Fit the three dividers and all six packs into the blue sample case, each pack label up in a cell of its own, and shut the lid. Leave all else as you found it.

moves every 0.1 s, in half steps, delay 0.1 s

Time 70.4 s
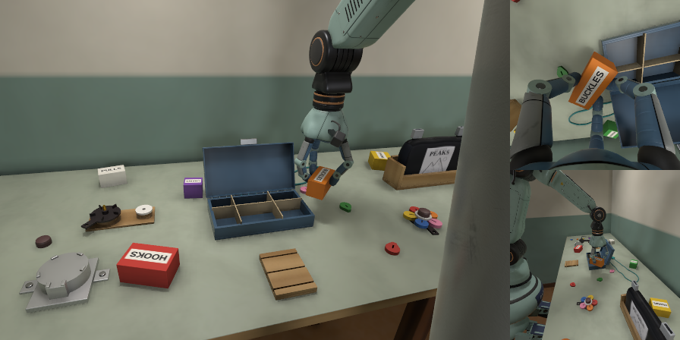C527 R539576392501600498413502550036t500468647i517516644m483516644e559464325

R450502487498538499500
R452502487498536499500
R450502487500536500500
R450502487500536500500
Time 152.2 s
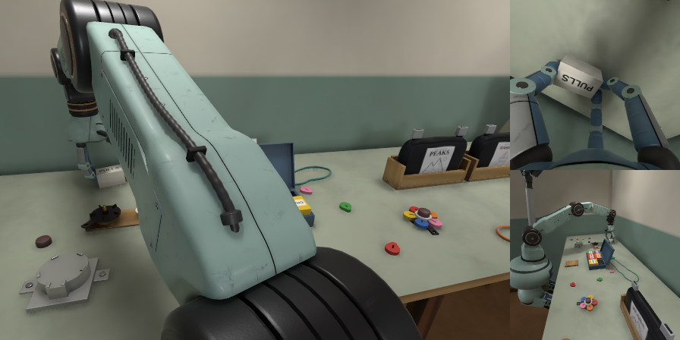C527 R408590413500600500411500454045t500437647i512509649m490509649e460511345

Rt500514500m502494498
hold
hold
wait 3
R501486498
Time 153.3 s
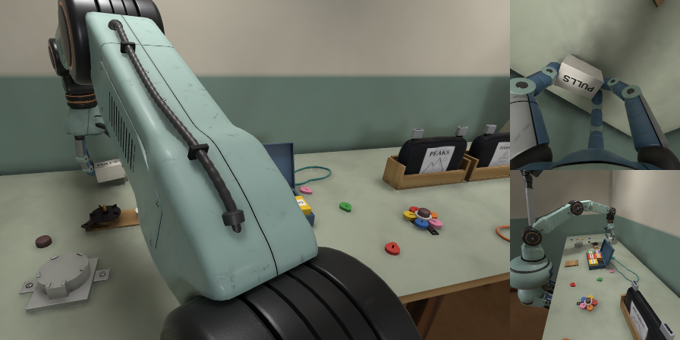C527 R409583412500600500411500454045t500438647i511510649m489510649e461508344

R548456453498506499500
R558474443498508501500
R561486440499506502500
R564492438500506500500
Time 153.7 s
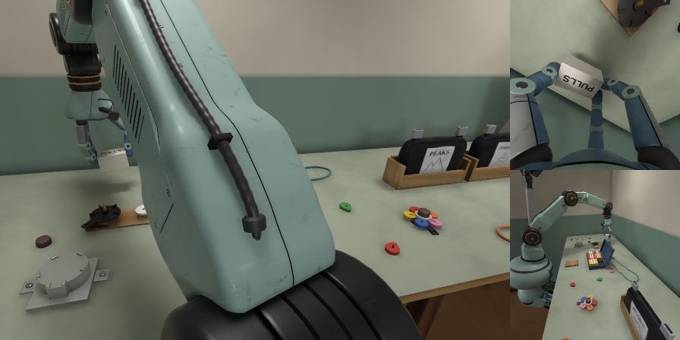C527 R418573403499600499410499457045t500438647i511510649m489510649e469490336

R566492437498508499500
R568492439498508501500
R567492443498508501500
R572492449498508501500
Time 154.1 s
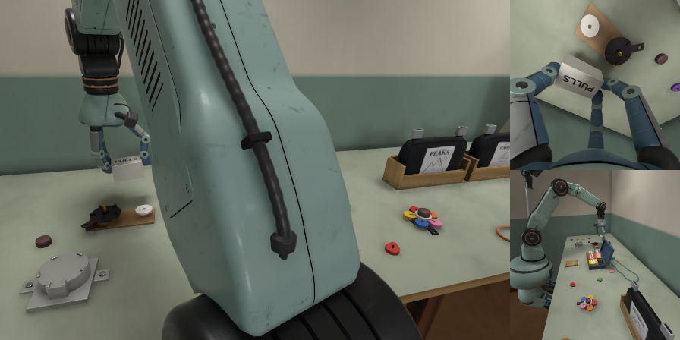C527 R432572390497600500407497462045t500438647i511510649m489510649e480475325

R576494454499506502500
R581498461500506500500
R583498468498508499500
R587500477498508501500
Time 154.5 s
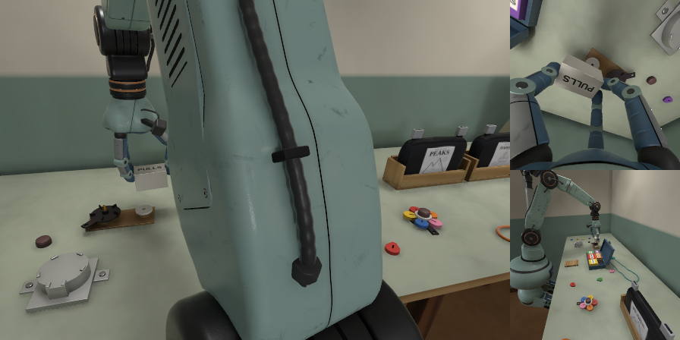C527 R449571380496600500406496467045t500438647i511510649m489510649e490466315

R587502486498506501500
R587504492498506499500
R587502498
R587502507
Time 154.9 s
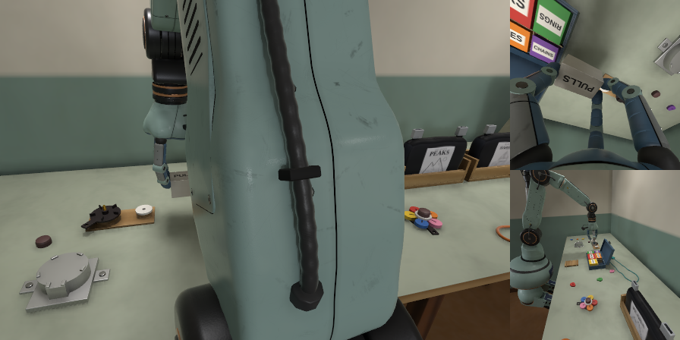C527 R468571376494600499404494473045t500438647i511510649m489510649e497462308

R590502513
R586502519
R585502524
R585502529
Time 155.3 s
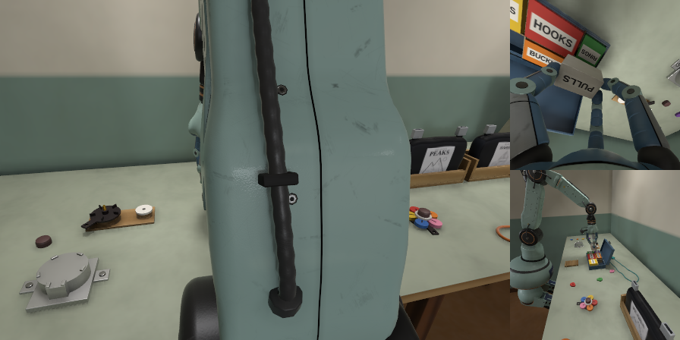C527 R487572379494600499404494473045t500438647i511510649m489510649e501461308

R585502531
R581502530
R579504529
R566512538
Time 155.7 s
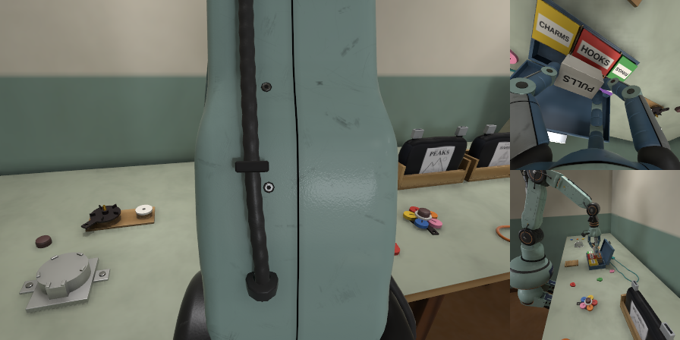C527 R507572386494600498404494473045t500438647i511510649m489510649e505464314

R551522542
R527528532
R509528515
R501518504
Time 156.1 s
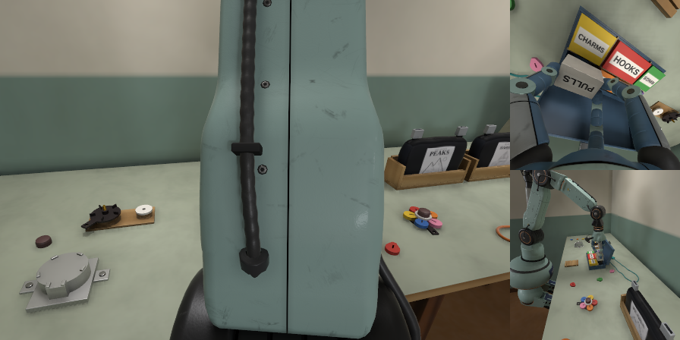C527 R516576393494600498404494473045t500438647i511510649m489510649e508467321

hold
hold
hold
R500502500
R500504500
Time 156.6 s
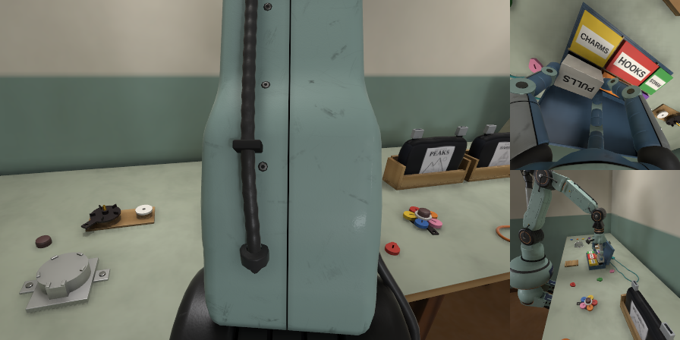C527 R517578393495600499404495473045t500438647i511510649m489510649e508468323

R502508501501502502500
R502510501
R502508501
R500506500
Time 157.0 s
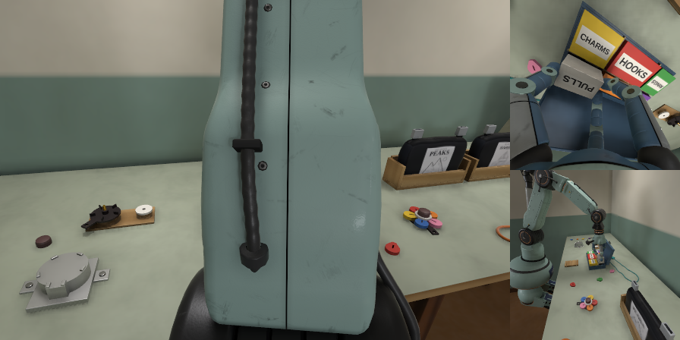C527 R517580394494600499404494474045t500438647i511510649m489510649e508468324

R500504500
R500504500
R500504500
R501504498
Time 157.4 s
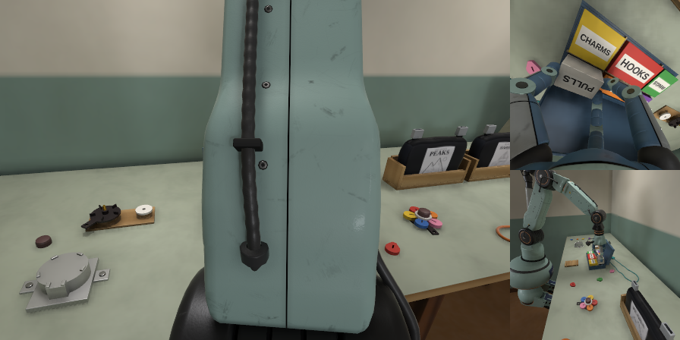C527 R517581394494600499404494474045t500438647i511510649m489510649e508469324

R500504500
R500504500
R500504500
R500504500
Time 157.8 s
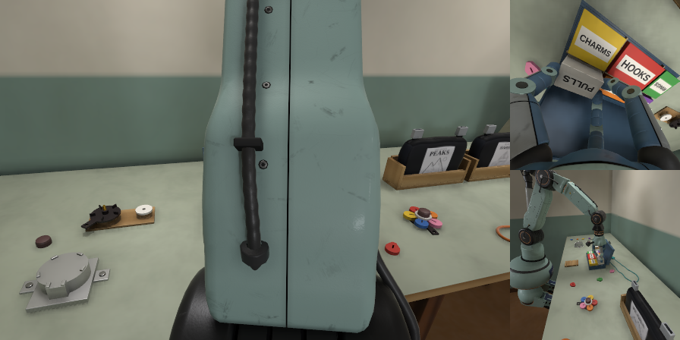C527 R517582393494600499404494474045t500438647i511510649m489510649e508469324

R500504500
R500504500
R500504500
hold
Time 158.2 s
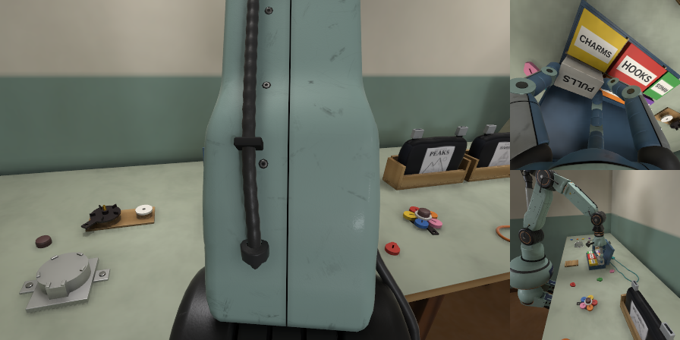C527 R517583393494600499404494474045t500438647i511510649m489510649e508469325

R500502500
hold
hold
hold
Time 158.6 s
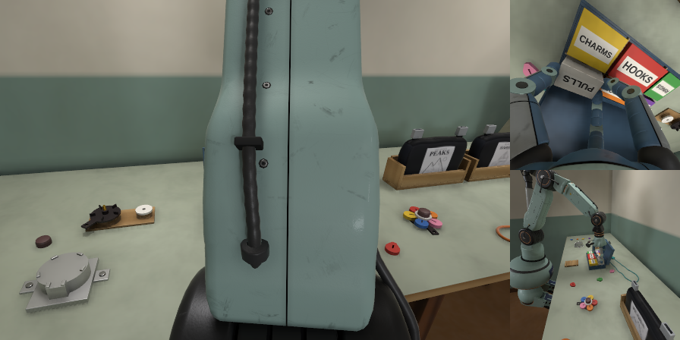C527 R517584394494600499404494474045t500438647i511510649m489510649e508469325

Rt500494500i503502500m497502500
Rt500492499
Rt500490498
Rt500492498i504502500m496502500
Rt500497500i504500500m496500500
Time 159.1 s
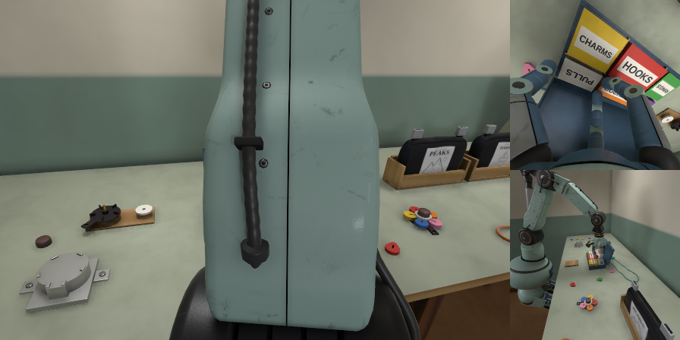C527 R517584394494600499404494474055t500430646i514512649m487512649e508469325

Rt500500501i504499500m495499500
Rt500502501i504499499m496499499
Rt500502501
Rm499500499
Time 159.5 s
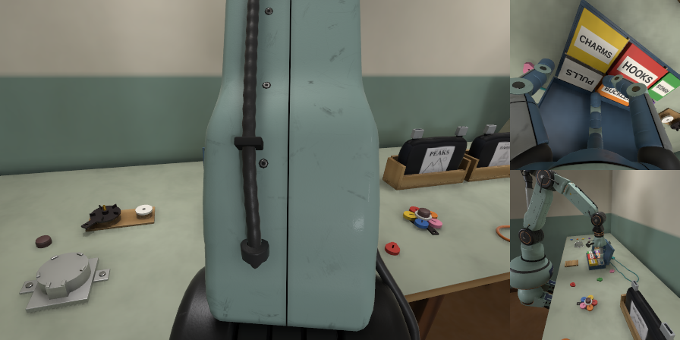C527 R517584394494600499404494474060t500429646i518511648m482511648e508469325

Ri500499499m500499499
hold
Ri499499499
hold
R499494498
R499488496
R499482496
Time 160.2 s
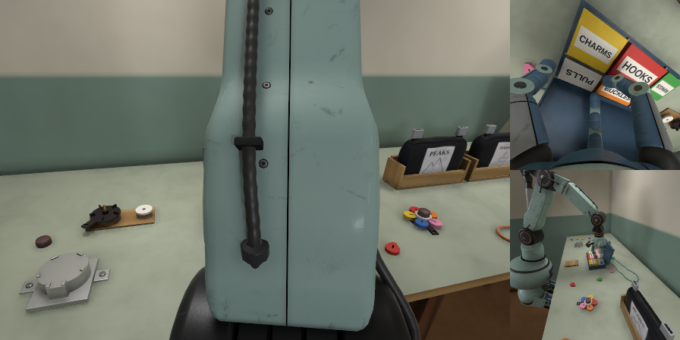C527 R517583393494600499404494474059t500430647i518510647m482511647e508469325

R500476494
R500472494
R498470493498504499500
R498468493496516499500
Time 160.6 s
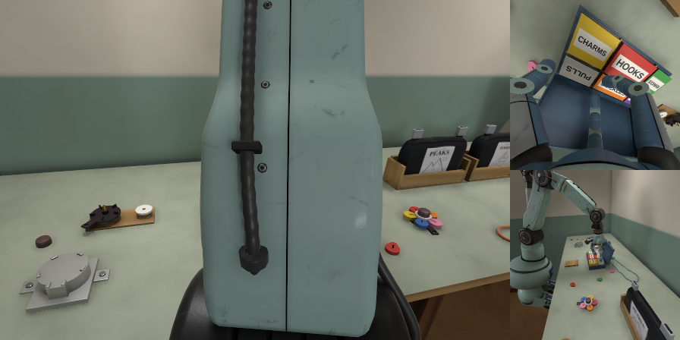C527 R517577392494600499404494474058t500430647i518510647m482511647e508467320

R497470495495526497500
R499482498497520497500
R498494499
hold
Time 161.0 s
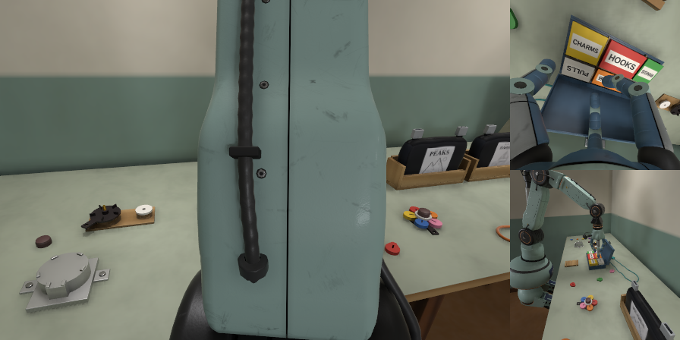C527 R516572391495600498401495488058t500430647i518510647m482511647e507466318

hold
R498488499496514499500t500519500i516509500m484509500
R496474499495530497500t500524500i522513500m478512500
R494468500495536497500
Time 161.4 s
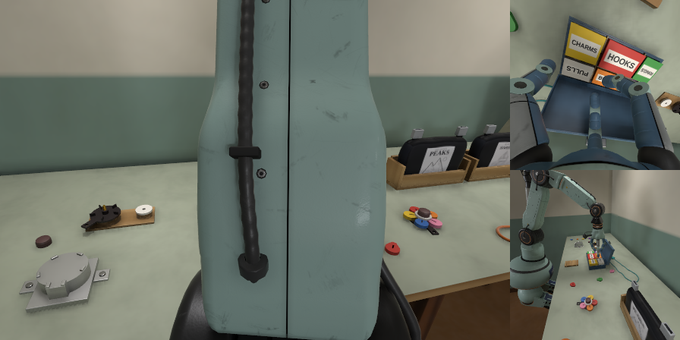C527 R516571391495600497400495492059t500433647i520512647m480512647e507466318

R493468502493536496500m488507499
R493468502493536496500
R491468502493534494500
R491470502495534495500
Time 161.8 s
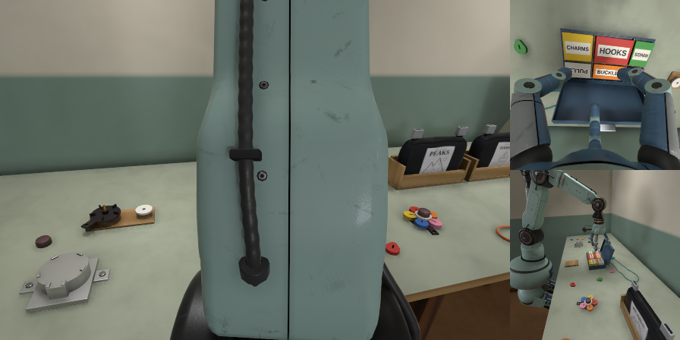C527 R514564391497600493402499519076t500453647i539523647m461523647e506465317

R490470506495536495500
R489472510493534494500
R489474511493534494500
R488476515496536493500
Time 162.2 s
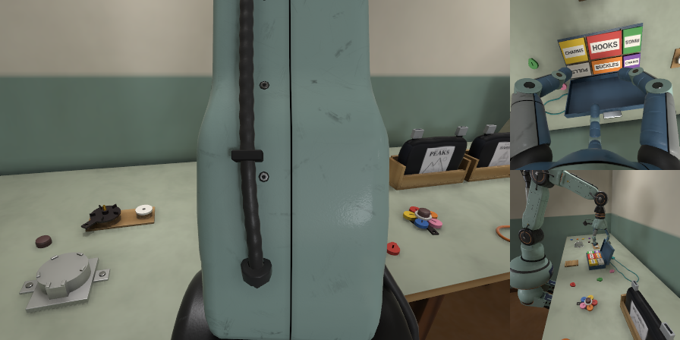C527 R512558392499599489410504544077t500454647i540523647m460523646e506465317

R487482519496534493500
R484486523496534493500
R483490526496534493500
R485494527496534493500
